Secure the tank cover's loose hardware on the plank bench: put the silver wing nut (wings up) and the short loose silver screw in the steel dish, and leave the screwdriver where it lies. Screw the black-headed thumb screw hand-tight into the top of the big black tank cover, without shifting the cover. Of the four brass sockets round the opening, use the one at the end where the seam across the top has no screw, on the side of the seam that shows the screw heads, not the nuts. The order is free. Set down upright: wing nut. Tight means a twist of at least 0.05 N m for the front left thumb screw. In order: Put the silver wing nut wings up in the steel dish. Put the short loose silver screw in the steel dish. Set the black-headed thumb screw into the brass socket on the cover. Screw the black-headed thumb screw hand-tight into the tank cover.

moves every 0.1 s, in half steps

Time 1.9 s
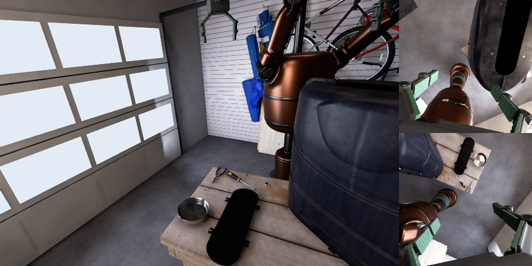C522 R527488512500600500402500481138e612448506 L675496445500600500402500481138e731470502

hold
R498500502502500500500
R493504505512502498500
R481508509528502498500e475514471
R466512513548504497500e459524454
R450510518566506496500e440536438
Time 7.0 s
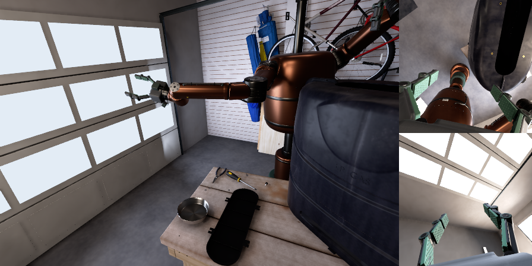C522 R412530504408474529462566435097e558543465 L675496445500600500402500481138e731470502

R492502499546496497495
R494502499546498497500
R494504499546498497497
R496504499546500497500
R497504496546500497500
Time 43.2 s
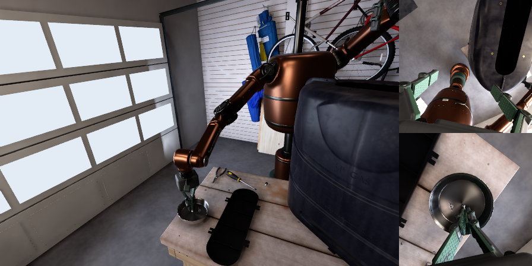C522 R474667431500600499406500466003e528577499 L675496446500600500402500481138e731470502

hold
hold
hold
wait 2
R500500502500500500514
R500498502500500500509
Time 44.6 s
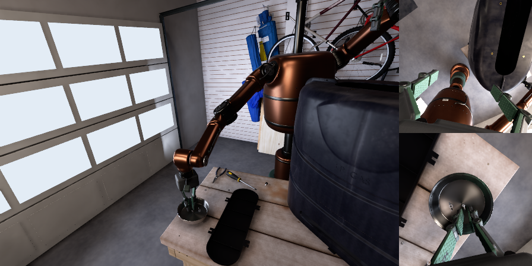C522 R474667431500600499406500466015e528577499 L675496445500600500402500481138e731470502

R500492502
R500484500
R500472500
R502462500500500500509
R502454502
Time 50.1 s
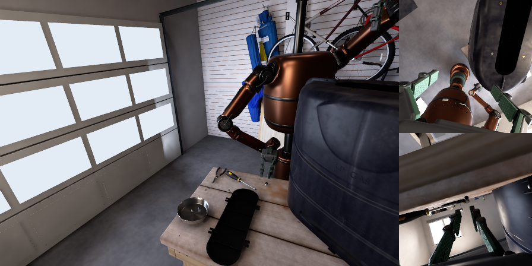C522 R579665480456523413589499455027e532608551 L675496445500600500402500481138e731470502

R528524514
hold
hold
hold
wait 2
R500502500498500502500
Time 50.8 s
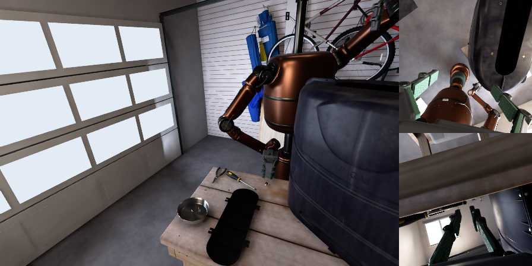C522 R582667482459523412591500457027e534610551 L675496446500600500402500481138e731470502

R502504498496502503500e512510510
R503506495493504505500e523518517
R501506494491508505500
R501508492491508505500e531524520
R499508492491508505500e533524519
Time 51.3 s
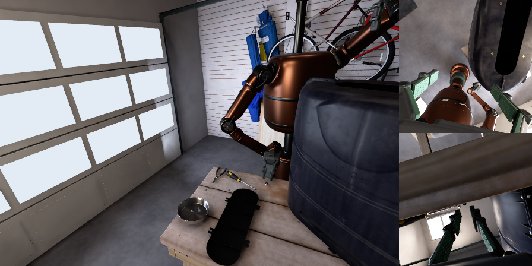C522 R582669480455517412589500454027e538613554 L675496446500600500402500481138e731470502

R499508492491508505500e534522521
R499506492489508506500e535522517
R499506490489508506500e535522515
R497508490489508506500e534522513
R497508490491508505500e532520511
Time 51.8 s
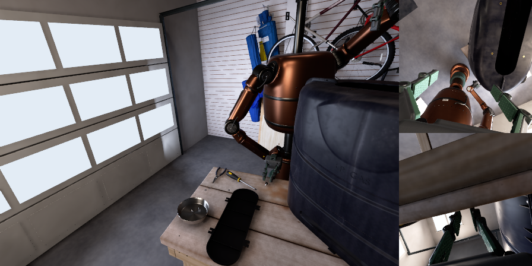C522 R582670478449508414586500449027e546618558 L675496446500600500402500481138e731470502

R495506491493508505500e530516510
R494506489e521512503
R492508487
R494506487498500500500
R494504489
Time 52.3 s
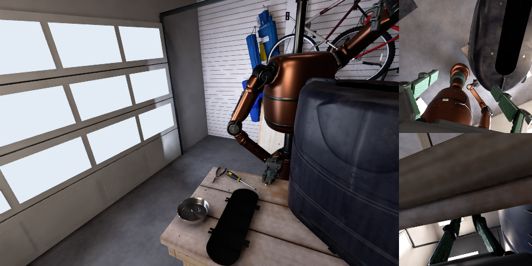C522 R580672476446504416584500446027e549621558 L675496446500600500402500481138e731470502

R497502492500500500500
hold
hold
hold
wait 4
R498502500
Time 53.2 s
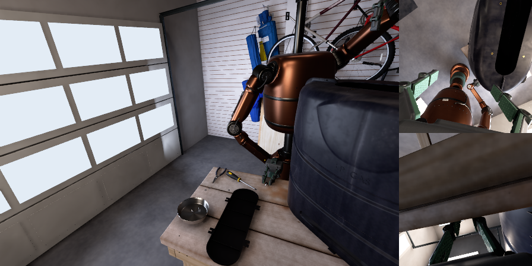C522 R580672475446504416584500446027e549621558 L675496446500600500402500481138e731470502

hold
hold
R500502500
hold
R502502502
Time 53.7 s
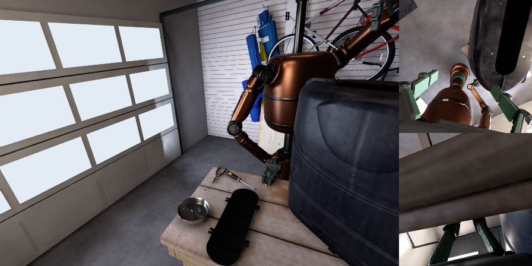C522 R580673475446504416584500446027e550621558 L675496446500600500402500481138e731470502

hold
R500502500
R500502500
R500504500
R500500500
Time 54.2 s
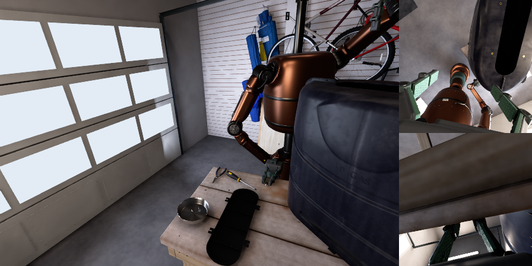C522 R580673475446503416584500446027e550621558 L675496446500600500402500481138e731470502

hold
hold
hold
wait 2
R500500500500500500480
hold
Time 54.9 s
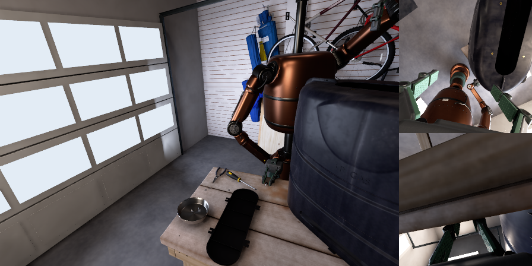C522 R580673475446504416584500446026e550621558 L675496446500600500402500481138e731470502

hold
hold
hold
hold
hold
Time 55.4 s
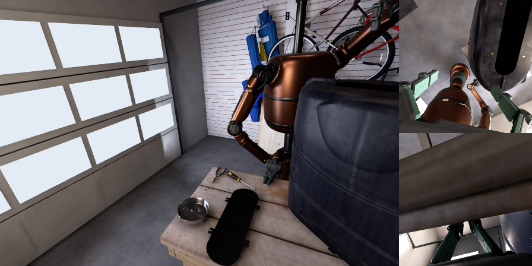C522 R580673475446504416584500446011e550621558 L675496446500600500402500481138e731470502

hold
hold
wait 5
Re504502512
Re514506536
Re525508561
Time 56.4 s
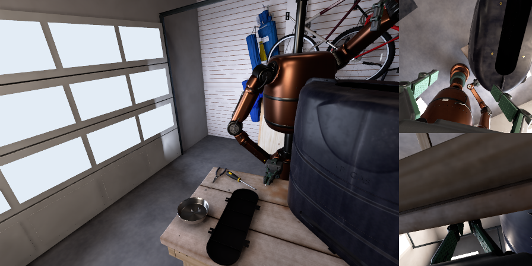C522 R580673475446503416584500446011e550621560 L675496445500600500402500481138e731470502

Re535508574
Re542508579
R500498502500500500500e546508578
Re552506575
Re555504571
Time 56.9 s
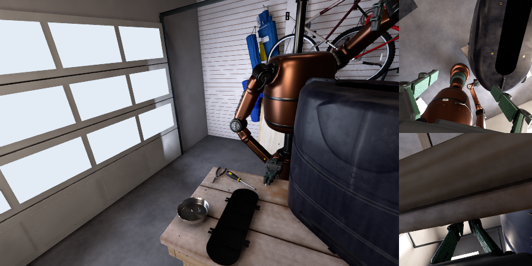C522 R580673475445504416584500445011e559623576 L675496445500600500402500481138e731470502

Re558502566
R500494502e544500550
R500486502
R496472499502498500500
R489462494506498499500
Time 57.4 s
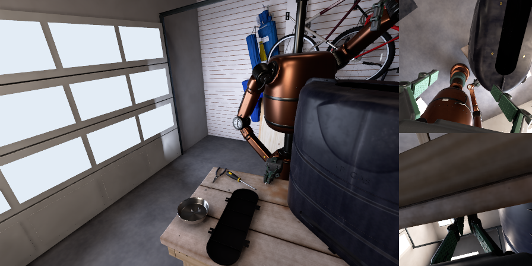C522 R579670475446505416584500446011e567623586 L675496446500600500402500481138e731470502

R476452485514496496500
R465446479523492493500
R451442469529490492500
R440442460531488491500
R430442454533488491500
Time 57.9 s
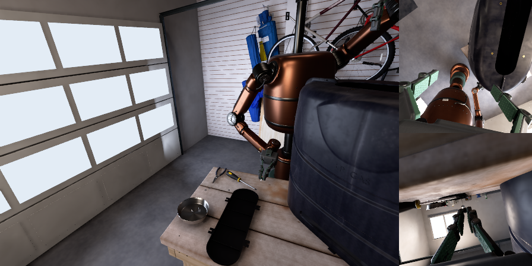C522 R570659468452524416587506451011e557616592 L675496446500600500402500481138e731470502

R426442450533490489500
R423442447533490489500e426468479
R423440445531490489500
R424436440531490491500
R428432440533490491500
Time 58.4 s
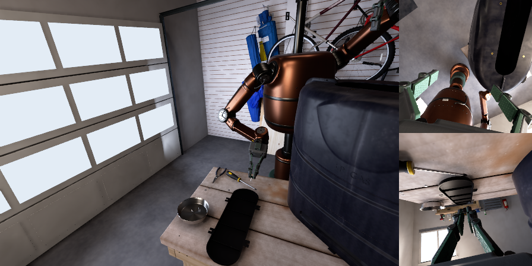C522 R553646456461547421591510460011e540609587 L675496446500600500402500481138e731470502

R431428442533490491500
R435424445533490491500
R440418448531492491500
R444412450531492491500
R450408453531492491500
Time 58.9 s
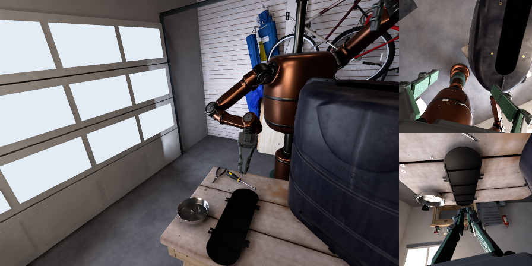C522 R539628444470566431595512470011e518592569 L675496446500600500402500481138e731470502

R457404454531490491500e428390412
R468400458529492492500
R474396459529492492500
R482392462527492492500
R486388464527492492500e473396417
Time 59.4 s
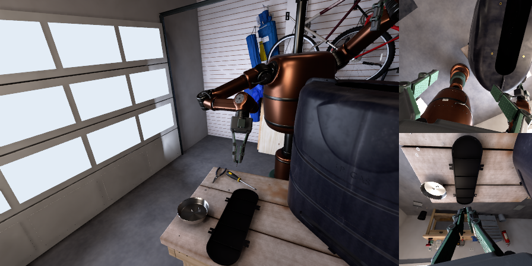C522 R532607435478581445597512478011e505568550 L675496445500600500402500481138e731470502

R495386466527492492500e482400420
R499384468527492492500e490406421
R505382469525492492500
R509382468525492492500
R518386471523492493500
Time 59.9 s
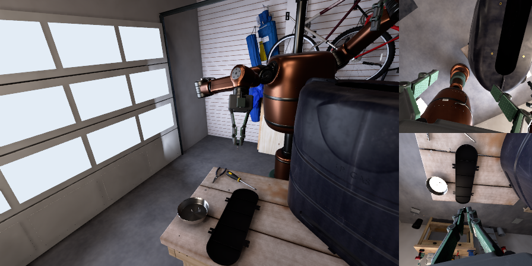C522 R532582427485591461599510486011e503546533 L675496445500600500402500481138e731470502

R523390476521494493500
R525396480521494493500
R524402484519494493500
R524406484517494493500
R530406483517494493500
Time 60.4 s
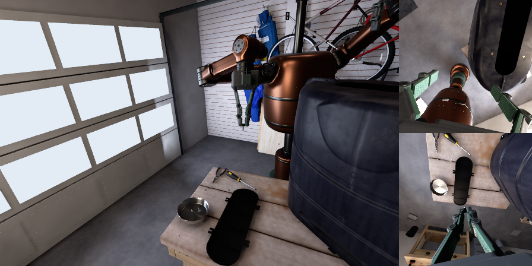C522 R537560423491596475599507492011e508529518 L675496446500600500402500481138e731470502

R538404484519494493500
R544408483519494493500
R546414485518494495500e548462418
R547422487516494496500e541428447
R545424489514494496500e537404466
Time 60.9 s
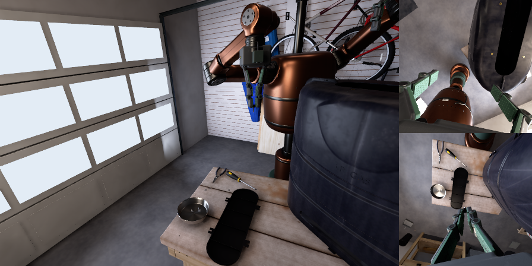C522 R546542420496599489600504497011e518524500 L675496445500600500402500481138e731470502

R543426492514496496500e539402474
R543426492511496494500e541400478
R549426491511496494500e546402481
R555424490511496494500e554398482
R567422488e561402477
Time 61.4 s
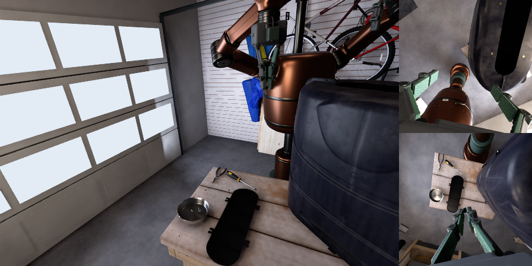C522 R557526418500600499600500501011e527502494 L674496445500600500402500481138e731470502

R577418487e565410476
R589420485e569422474
R595428484e574430469
R600438481e576442468
R602450481e578450466
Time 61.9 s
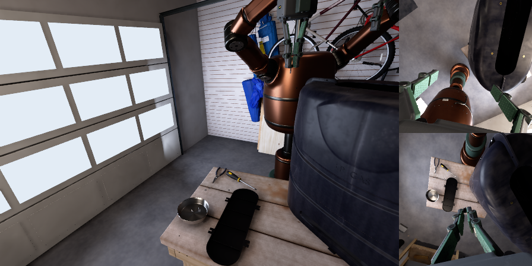C522 R576511414500600500600500501011e543486489 L675496446500600500402500481138e731470502

R581466486500500500500e561466473
R547482493e534482485
hold
hold
hold
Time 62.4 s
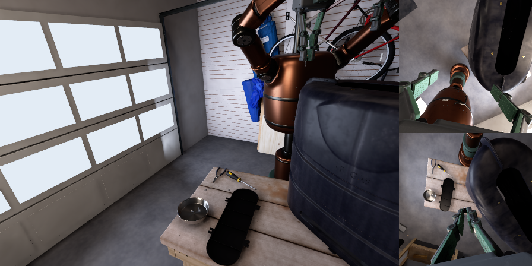C522 R584508413500600500600500501011e550481486 L675496446500600500402500481138e731470502

hold
hold
hold
hold
hold
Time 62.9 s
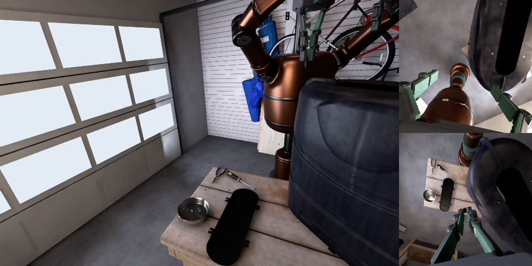C522 R584508413500600500600500501011e550482486 L675496445500600500402500481138e731470502

hold
R498500502
hold
hold
hold
hold
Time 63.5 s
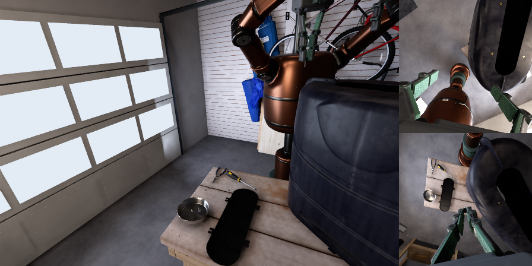C522 R584508413500600500600500501011e550482486 L675496445500600500402500481138e731470502

R510500499
R523504494e517488493
R539506490e527480494
R551506486502500502500e540476494
R556506486e543474492
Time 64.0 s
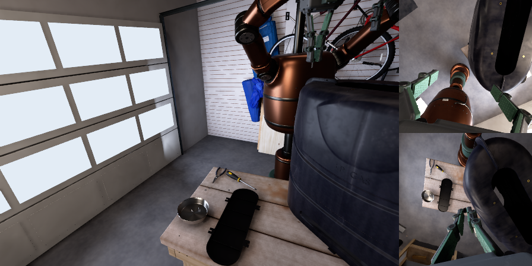C522 R590509411500600501600500501011e554479485 L675496445500600500402500481138e731470502

R556508486e543482488
R556510486e538490486
R554512484
R554512484
R554514484
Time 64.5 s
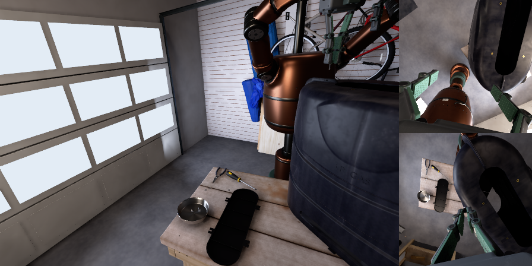C522 R602511407500600501600500501011e563477481 L675496445500600500402500481138e731470502

R554518484500498500500
R553520486
R551524486502500500500
R549526487
R544532485502500498500e530508483
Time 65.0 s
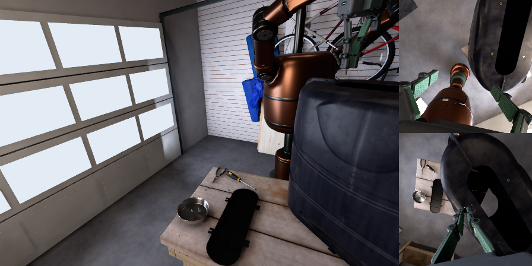C522 R613516404500600502600500501011e571479477 L675496445500600500402500481138e730470502

R541538488e522508485
R529536492
R519532495500500500500
R510522499
R504516499
